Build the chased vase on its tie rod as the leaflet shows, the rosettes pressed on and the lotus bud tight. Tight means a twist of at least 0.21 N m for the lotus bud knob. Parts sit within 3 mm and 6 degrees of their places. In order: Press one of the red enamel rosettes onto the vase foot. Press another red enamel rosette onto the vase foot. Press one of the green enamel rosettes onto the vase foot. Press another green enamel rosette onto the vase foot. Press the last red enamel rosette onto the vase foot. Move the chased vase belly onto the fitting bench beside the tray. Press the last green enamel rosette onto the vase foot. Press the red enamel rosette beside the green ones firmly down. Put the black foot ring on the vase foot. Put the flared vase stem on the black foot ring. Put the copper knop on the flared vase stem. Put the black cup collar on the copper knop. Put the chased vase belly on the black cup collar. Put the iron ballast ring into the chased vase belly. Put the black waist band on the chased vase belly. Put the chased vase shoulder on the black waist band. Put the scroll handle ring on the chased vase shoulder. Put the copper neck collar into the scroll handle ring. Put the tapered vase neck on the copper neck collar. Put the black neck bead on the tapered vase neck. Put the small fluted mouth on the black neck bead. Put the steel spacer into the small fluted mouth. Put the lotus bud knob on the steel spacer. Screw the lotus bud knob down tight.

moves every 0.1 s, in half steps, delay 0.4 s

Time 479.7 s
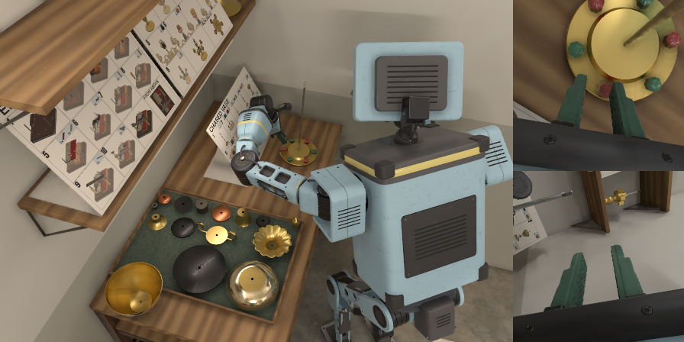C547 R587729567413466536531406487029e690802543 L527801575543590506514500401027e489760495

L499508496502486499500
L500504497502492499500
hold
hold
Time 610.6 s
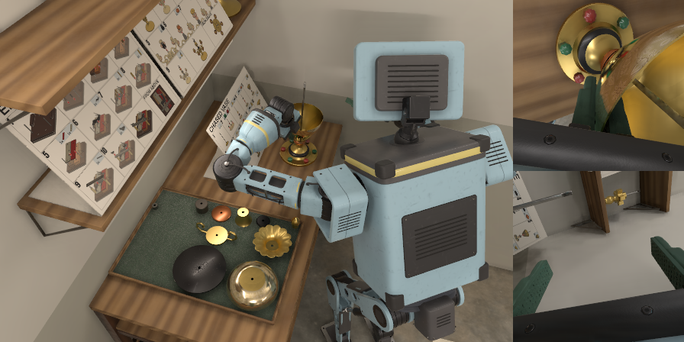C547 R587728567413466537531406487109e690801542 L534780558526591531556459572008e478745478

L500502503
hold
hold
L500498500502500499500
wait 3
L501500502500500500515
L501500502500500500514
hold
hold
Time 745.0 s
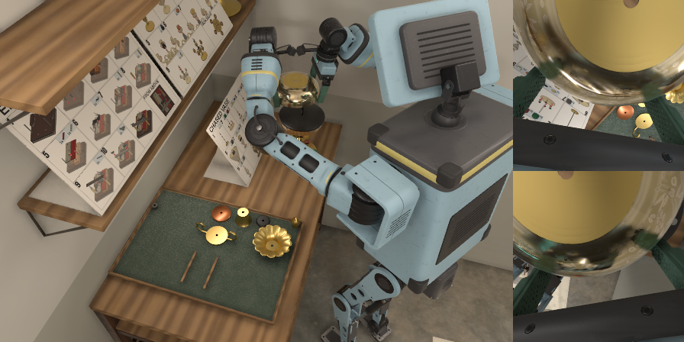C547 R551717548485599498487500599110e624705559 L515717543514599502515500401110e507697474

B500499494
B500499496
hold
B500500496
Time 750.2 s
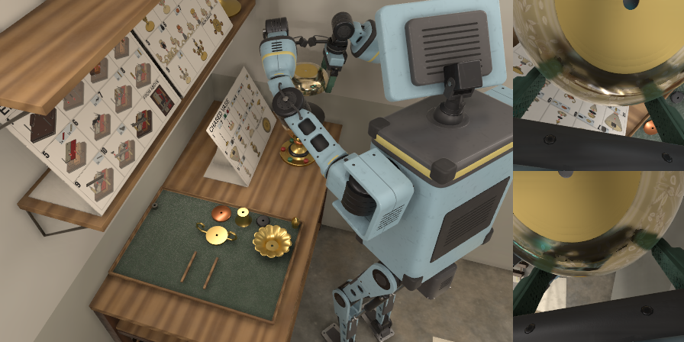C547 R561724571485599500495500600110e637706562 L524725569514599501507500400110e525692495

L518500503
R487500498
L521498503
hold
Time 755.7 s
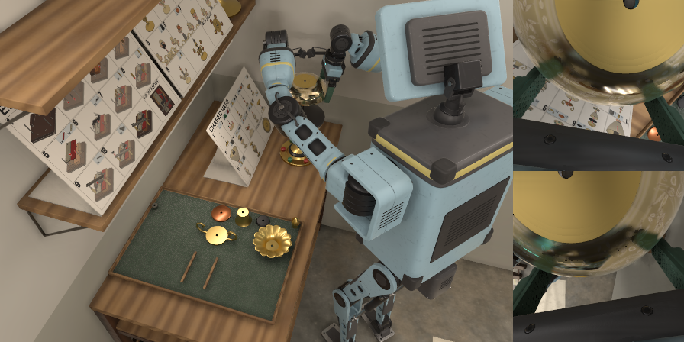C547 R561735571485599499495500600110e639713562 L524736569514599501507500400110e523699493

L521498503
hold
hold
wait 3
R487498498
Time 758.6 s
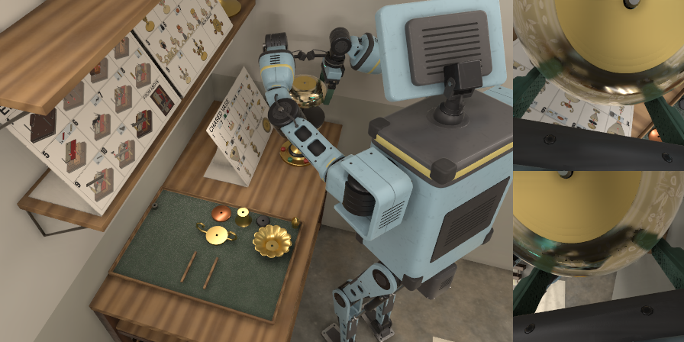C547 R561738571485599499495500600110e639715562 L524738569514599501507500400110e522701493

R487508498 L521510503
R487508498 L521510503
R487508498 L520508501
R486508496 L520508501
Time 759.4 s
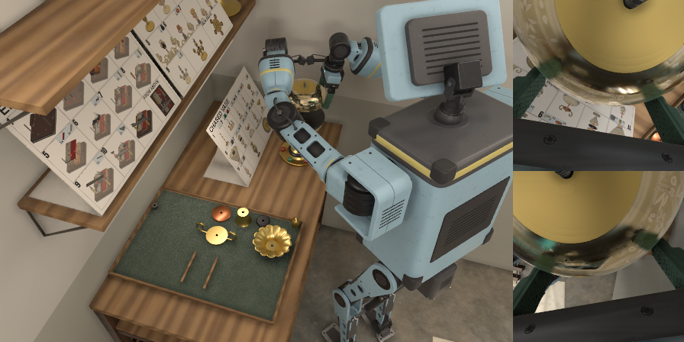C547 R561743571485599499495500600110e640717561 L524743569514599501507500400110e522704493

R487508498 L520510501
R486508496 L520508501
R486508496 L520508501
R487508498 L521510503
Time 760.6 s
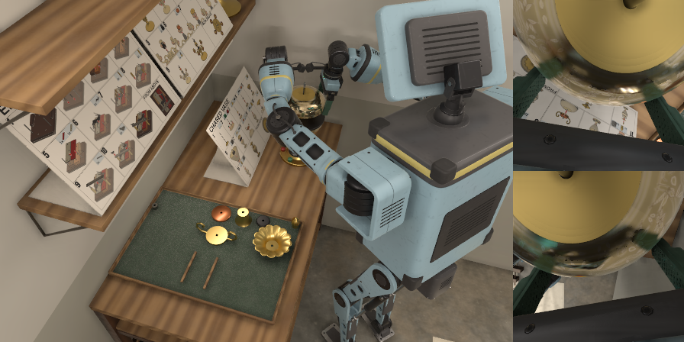C547 R561750571485599499495500600110e641722561 L524751569514599501507500400110e521709492

R486508496 L520510501
R487506498 L521510503
R487506498 L521508503
R487508498 L521508503
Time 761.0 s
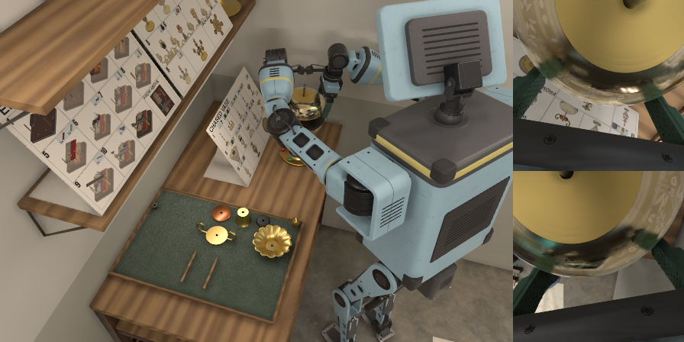C547 R561753571485599499495500600110e642723561 L524753569514599501507500400110e521710492

R486508496 L521508503
R486508496 L521510503
R487508498 L521510503
R486508499 L521510503
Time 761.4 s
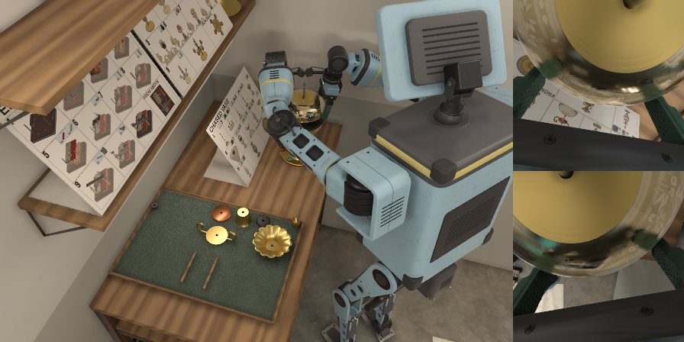C547 R561755571485599499495500600110e642724560 L524756569514599501507500400110e521711492

R486508499 L521510503
R486506496 L523510501
R486506496 L523508501
R486504496 L521506503
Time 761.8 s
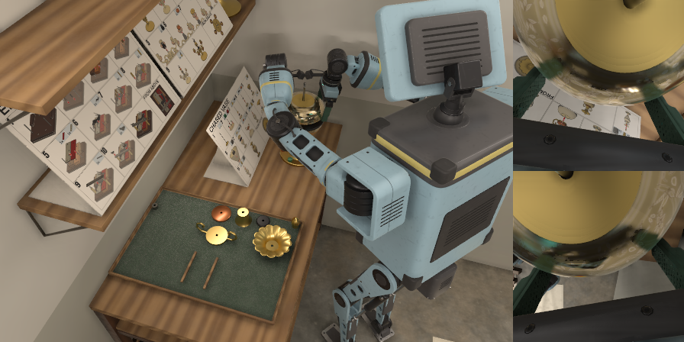C547 R561758571485599499495500600110e643726560 L524758569514599501507500400110e522712492

R487504498 L521506503
R487504498 L521506503
R486502499 L521504503
R485502498 L521504503
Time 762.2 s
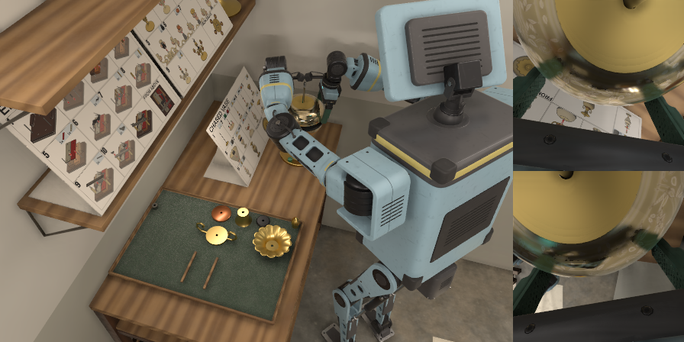C547 R561760571485599499495500600110e643727560 L524760569514599501507500400110e522714491

R486502496 L523504501
R486502496 L523504501
R500500500500500500500 L500500500500500500500
hold
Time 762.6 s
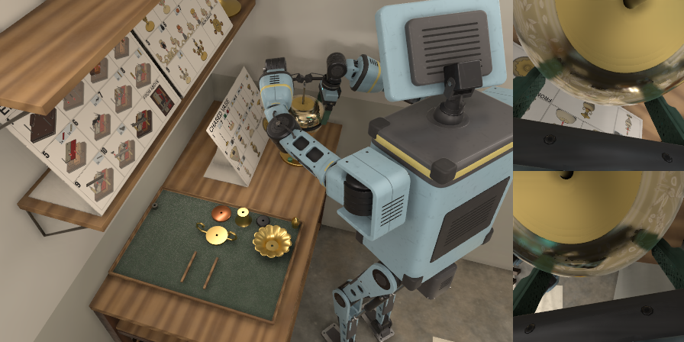C547 R561761571485599499495500600110e643727560 L524762569514599501507500400110e522714491

hold
hold
hold
R503500500 L500498500
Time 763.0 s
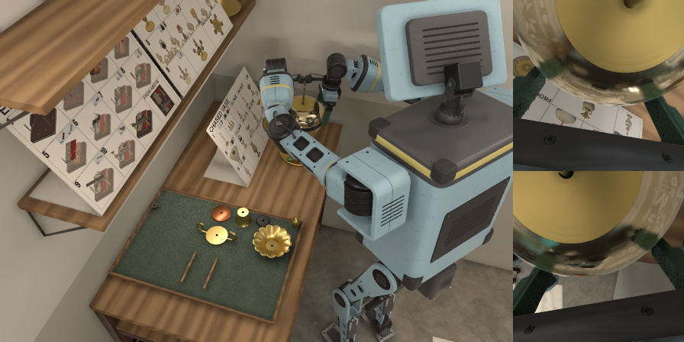C547 R561762571486599499494500600109e643727559 L524762569513599501507500400110e522714491

R506498500 L497496500
R511498501 L489496499
R517494501 L482492497
R520480498 L479474489
R521462497 L480454477
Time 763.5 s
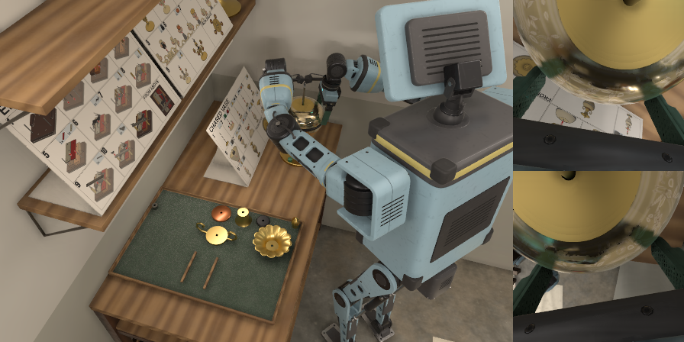C547 R561762571485599499495500600109e644728560 L524762569514599501507500400110e522714491

R519458494500502506500 L482450465502494499500
R516466491499502511500 L486460457500486497500
R515476492498502515500 L489476454499476496500
R512478495496504520500 L490484453500472494500
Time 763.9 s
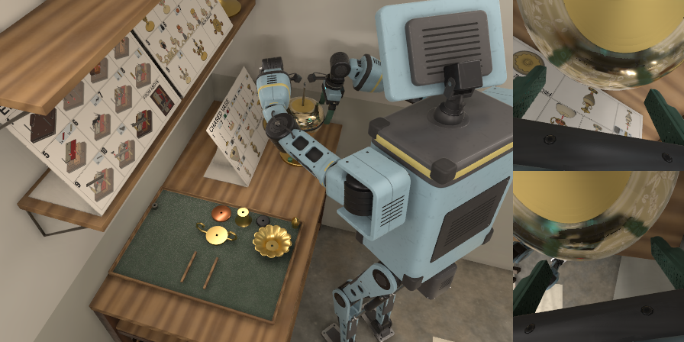C547 R565759571485599499495500600109e647727561 L520758567514599501507500400110e518713489

R513480497496504520500 L490490450502470493500
R512482495496504520500 L491488447503470495497
R510482494497504521500 L491490447502470496507e454504439
R512484495497504521500 L492494446500470494500
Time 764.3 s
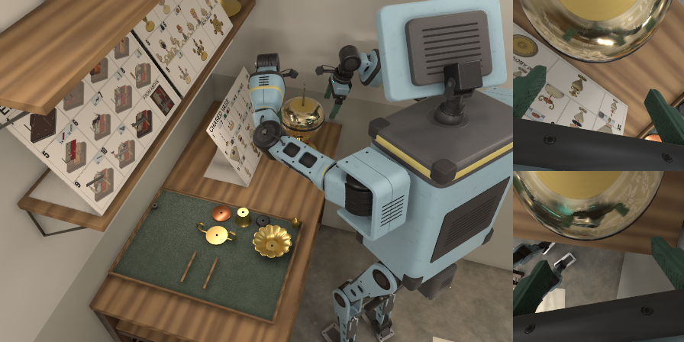C547 R568751569475597499497500600109e654729563 L517750558516599504520500402110e507716479

R512484495497504521500 L489494445500470494500
R512486495497504521500 L489498445502468493500e467510438
R510486496497504521500 L489496448502470493500
R509484495496504520500 L489496448500470494497
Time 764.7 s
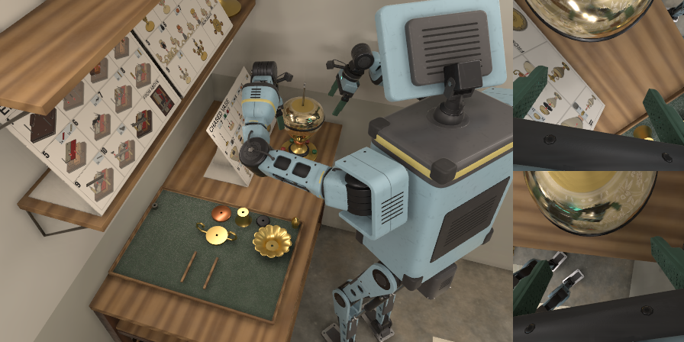C547 R571748568462593498499502600109e660732563 L516748548517598509539502408107e500719469

R509486495496504520500 L489500448502470496500
R510486496497504521500 L488502450505470496500
R510488496497504521500 L486504451506470498500
R510488496497504521500 L483506451506470498500
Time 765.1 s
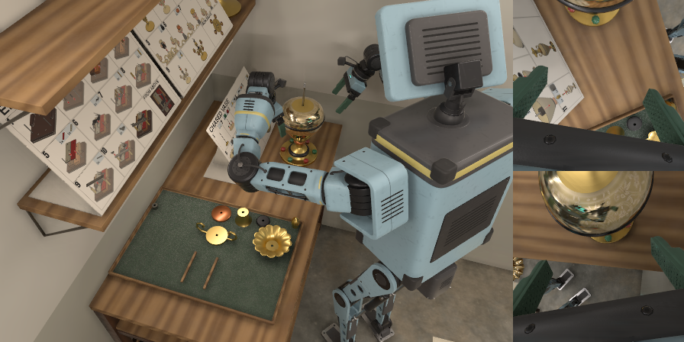C547 R573744567446584497502505600109e670737562 L513747534519597516562501422106e491721452

R507488496497504521500 L482510452506470498500
R507488496497504521500 L482514452507470496503
R507490496497504521500 L482516452506470498500
R506490498497504521500 L480516453506470498497
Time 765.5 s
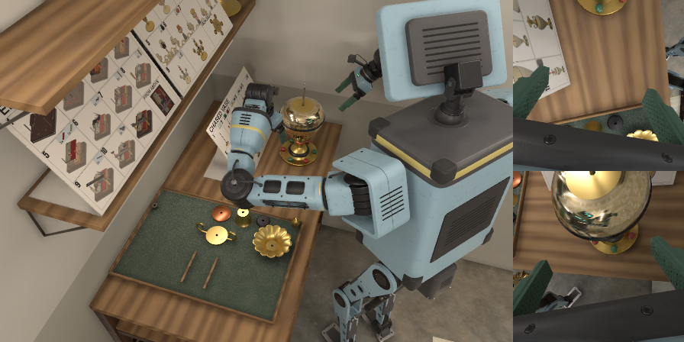C547 R576741566434575497504508600109e678741560 L510748523516596523579502438104e488723437

R506490498497504521500 L477516453507470499500
R507492499497504521500 L476520452507470499497
R506492500497506521500 L476522452506470498500
R504492499497504521500 L477524453506470498500
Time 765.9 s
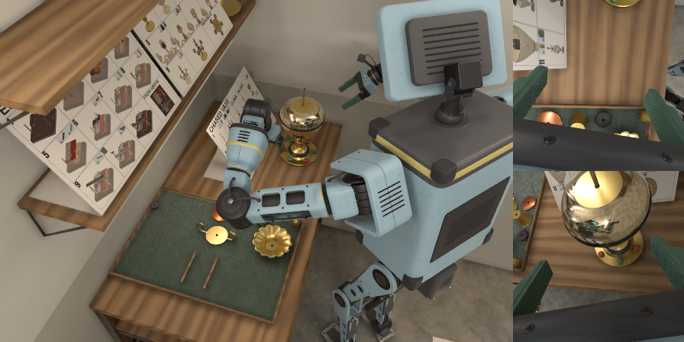C547 R577739565423563498506511599109e685746556 L506751513512594531591503458107e486723421

R504492499497504521500 L476524455507470499500
R503492500497504521500 L475526453507470499500
R502494499497504521500 L475526453507470496503
R500494500496504520500 L474526456507470496497
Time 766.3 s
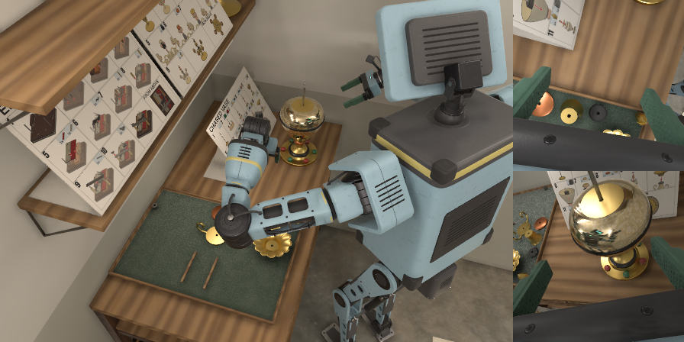C547 R579737565414550500508514599109e690751551 L501755502505592538598503480100e487718404

R500496500497504518500 L473528457507470499500
R500496500498504515500 L474528459507470499495
R500498500498502513500 L473528460506470498500
R500498500499502508500 L471526461506470498500
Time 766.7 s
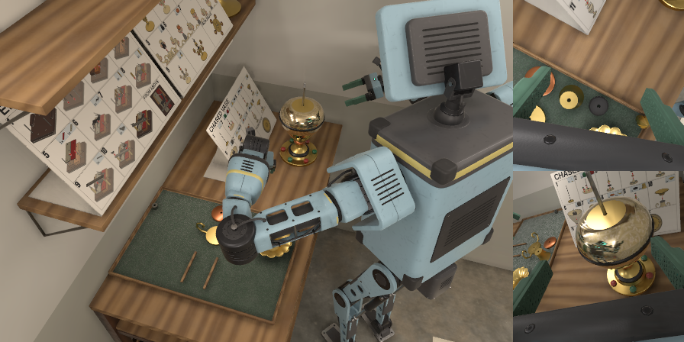C547 R579735565407536501508517598109e694756546 L496761492497590543600502504103e490707390

L471528461506470500500
L473528460505470503500
L470528457505470503503
L469528455505468503500
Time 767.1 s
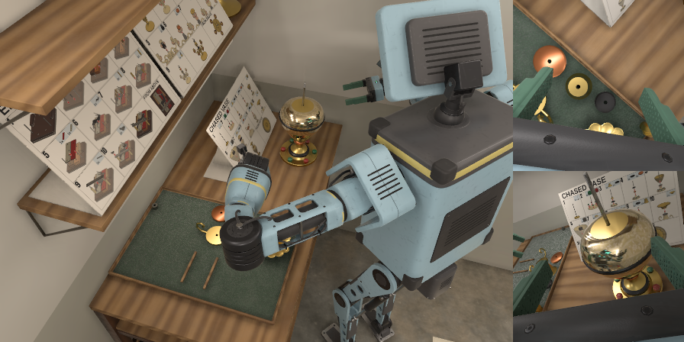C547 R579734565404527503508520598109e695759543 L491766484488588546597500524096e492699384

L466530455505468503494
L466532458505470503500
L463534461504470505500
L465536467504470505500
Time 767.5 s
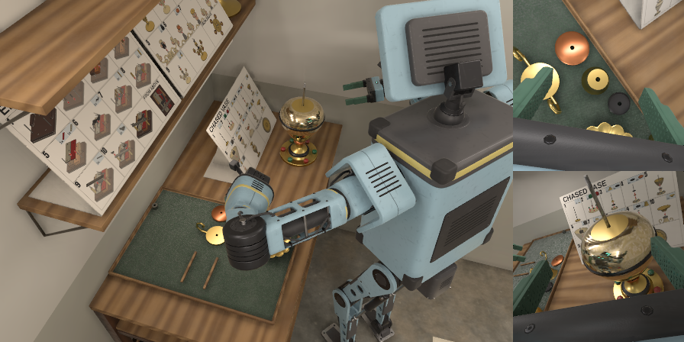C547 R579734565403525503509520598109e696759542 L484773474475586545588500548099e495691380

L464538471505468506500
L463542476505468506500
L466546485505472503503
L468550494504478502500
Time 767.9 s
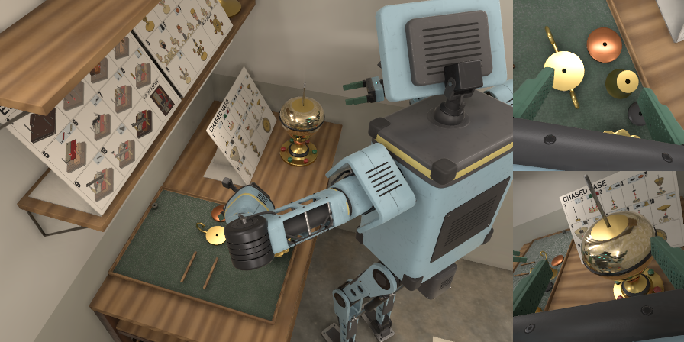C547 R579734565403525503509520598109e696759542 L476780465463583542575500566093e496691379

L471550504501486502496
L477550513
L482540513
L489528509
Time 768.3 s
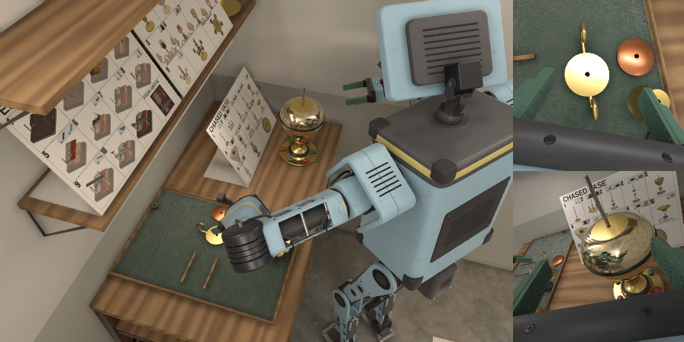C547 R579734565403525503509520598109e696759542 L469790461452580536558499581096e494699381

L497514505
hold
hold
L500500500
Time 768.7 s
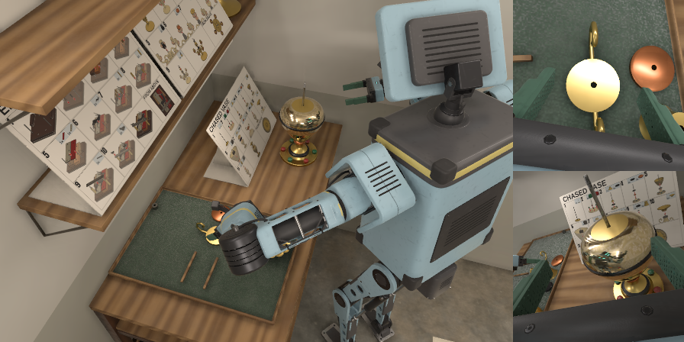C547 R579734565403526503509520598109e696759542 L464800463450580534555499584091e492707385

L499504498500502500500
L499508498
L499510498500504500500
L499510498
L500510500500504500500
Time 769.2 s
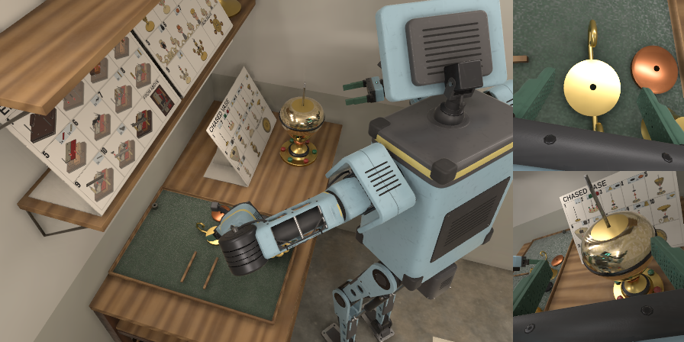C547 R579734565403525503509520598109e696759542 L464801464450580534555499583091e492708385

L500510500
L499512498501504502500
L497512500501504502500
L497512500498504501500
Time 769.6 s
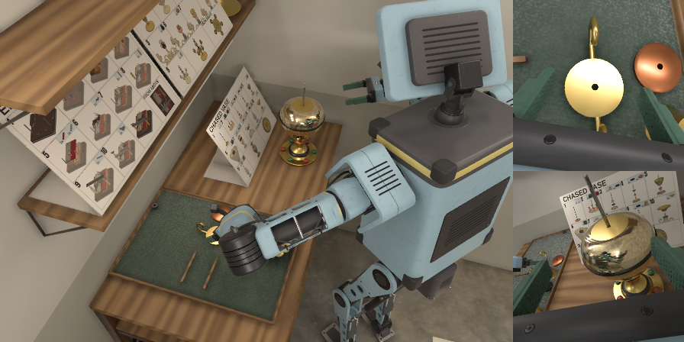C547 R579734565403525503509520598109e696759542 L463803463451580535557499582091e492709385

L500510500498504501500
L500512500500504500500
L497512500500504500500
L496512501
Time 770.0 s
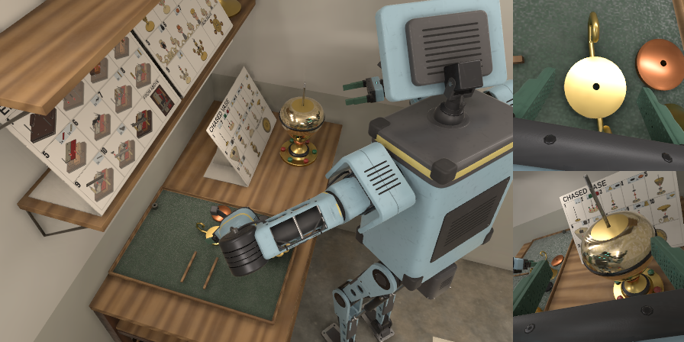C547 R579734565403525503509520598109e696759542 L463805463451579537560499580091e492710386

L497510503
L495508504
L494508502
L495510504
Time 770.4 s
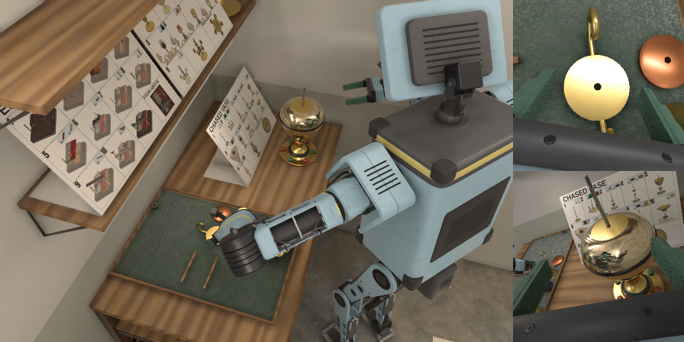C547 R579734565403525503509520598109e696759542 L463808463452579538562500578091e492712386

L494510505
L494508505
L495504504
L497504503
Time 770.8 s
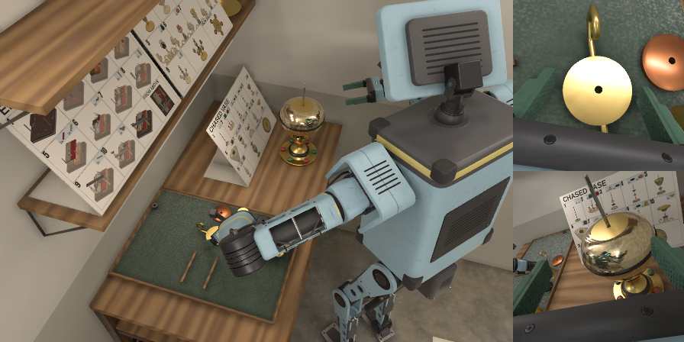C547 R579734565403525503509520598109e696759542 L462810464452579538562500578091e492714387

hold
hold
R498500501
hold
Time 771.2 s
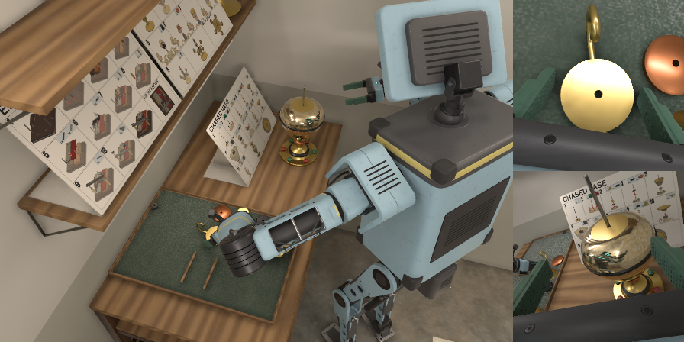C547 R579734565403525503509520598109e696759542 L461812465452579538562500578091e492715388

L500500500500500500460
L500500500500500500460
L500500500500500500460
L500502500500500500490
L500502500500500500490
L500502500500500500490
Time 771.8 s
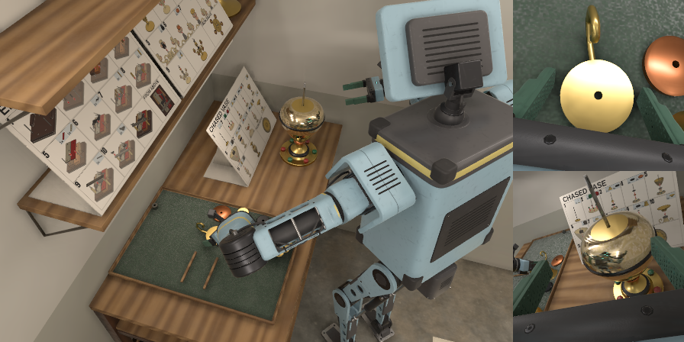C547 R579734565403526503509520598109e696759542 L461812465452579538562500578080e492715388

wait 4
L500496500
L500490500
L498480501
L500474500
L502468499
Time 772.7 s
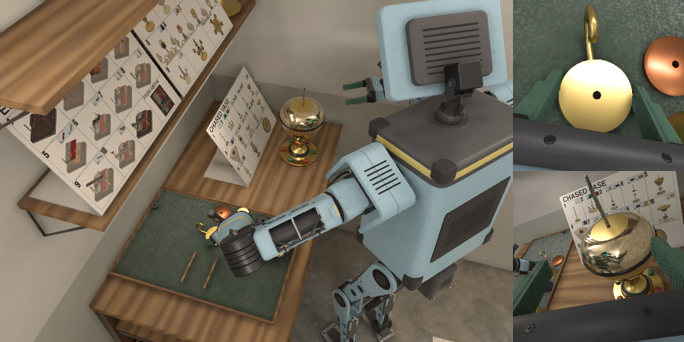C547 R579734565403526503509520598109e696759542 L461812465453579538562500578076e492715388

L500466500
L501464502
L501466502
L503470500
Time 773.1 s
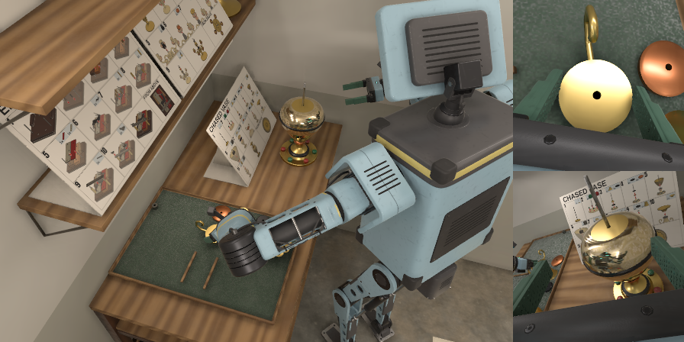C547 R579734565403525503509520598109e696759542 L461807465453579538562500578076e492711387

L503476500
L502482499
L500486500
hold
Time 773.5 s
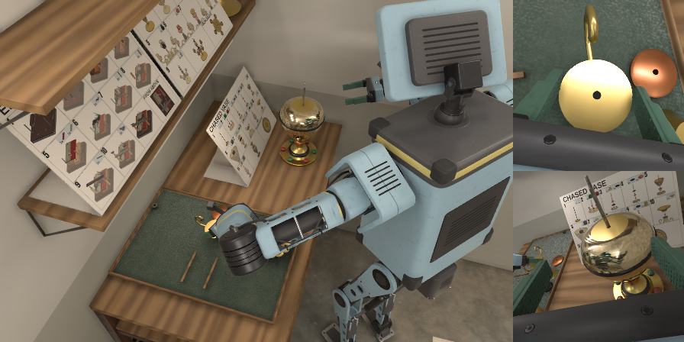C547 R579734565403525503509520598109e696759542 L461799465453579538562500578076e492706385

hold
hold
L505488506500504500500
L512476514500510500500
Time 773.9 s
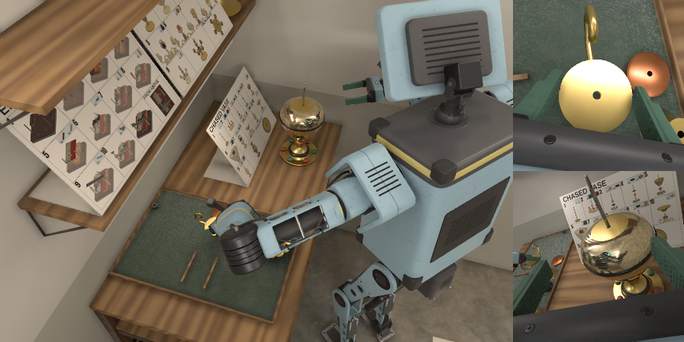C547 R579734565403525503509520598109e696759542 L461797465453579538562500578076e492704384

L517460522500516500500
L524448530500520500500
L529436539500524500500
L535430543500526500500
